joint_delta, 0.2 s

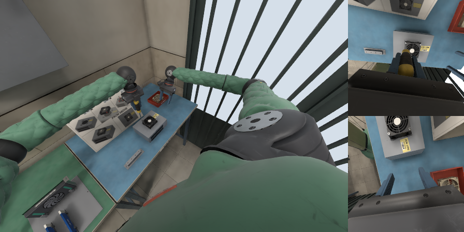R joints 38 64 -46 104 93 -82 -76, 679 -401 164, -11 41 -91, 96 28 1, 66. L joints 72 11 -80 101 73 -99 96, 657 -184 254, -1 0 -100, 16 -99 0, 29. Torso joints 874. Base. Head -38 50. Camera 124 -54 768, 50 -39 -77, -62 -79 0

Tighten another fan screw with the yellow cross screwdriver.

R500500500500500499500500 L503503491501503512401471 B500500500
